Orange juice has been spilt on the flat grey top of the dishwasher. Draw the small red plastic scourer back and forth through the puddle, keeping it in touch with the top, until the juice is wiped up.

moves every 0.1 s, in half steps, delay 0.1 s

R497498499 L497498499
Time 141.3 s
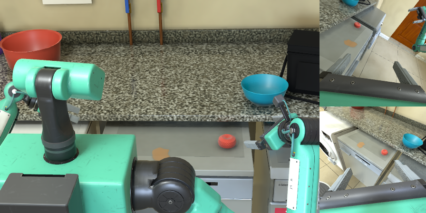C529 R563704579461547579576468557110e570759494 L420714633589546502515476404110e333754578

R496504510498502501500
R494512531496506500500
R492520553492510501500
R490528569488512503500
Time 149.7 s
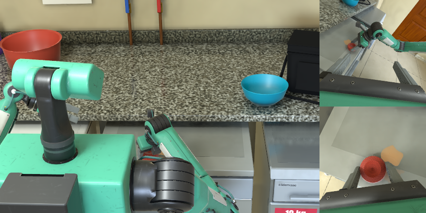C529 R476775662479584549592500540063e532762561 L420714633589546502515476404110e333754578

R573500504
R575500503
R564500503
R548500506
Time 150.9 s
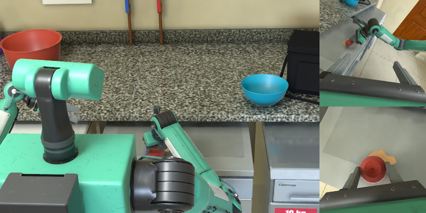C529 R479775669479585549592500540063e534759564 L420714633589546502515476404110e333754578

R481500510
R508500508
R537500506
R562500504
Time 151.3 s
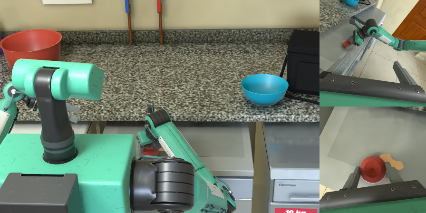C529 R476775671479585549592500540063e530758567 L419714633589546502515476404110e333754578

R573500504
R578498504
R567500504
R547500504
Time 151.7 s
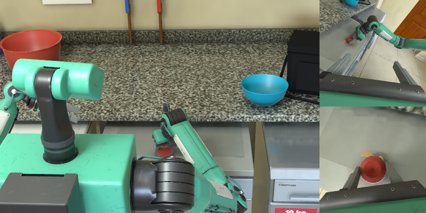C529 R491775672479585549592500540063e538756564 L420714633589546502515476404110e333754578

R522500506
R493500509
R466500512
R443500515
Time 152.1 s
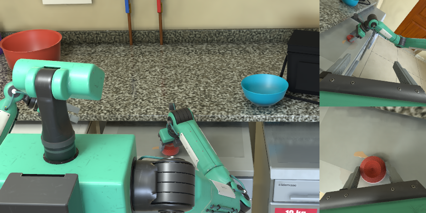C529 R494775674479584549592500540063e540755564 L420714633589546502515476404110e333754578

R430500515
R426500514
R436500514
R453500513
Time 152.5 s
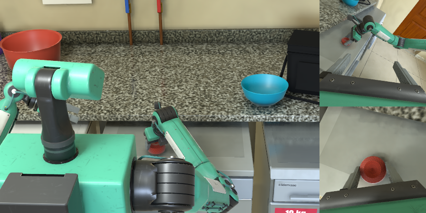C529 R479776677479585549592500540062e532754569 L420714633589546502515476404110e333754578

R481502510
R508500508
R535500505500500500490
R556500504
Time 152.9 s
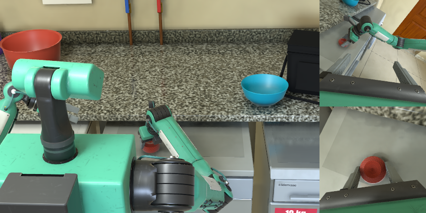C529 R477776680479585549592500540062e528753572 L419714633589546502515476404110e333754578

R565500500
R568500497
R560498494
R545500494
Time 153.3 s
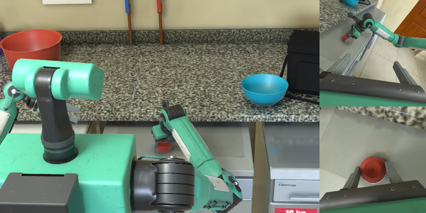C529 R490776680478584549592500540062e535752570 L420714633589546502515476404110e333754578

R524500496
hold
R504500498
hold
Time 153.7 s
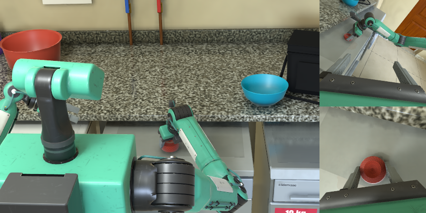C529 R494776680478584549592500540062e538752568 L420714633589546502515476404110e333754578

hold
R519492494
R540484492
R565480494
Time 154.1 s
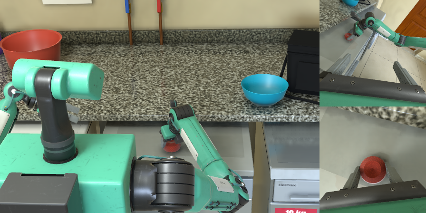C529 R497775679479585549592500540062e539752568 L420714633589546502515476404110e333754578

R583484495
R592490496
R592494498e529488487
R591496500e524488490
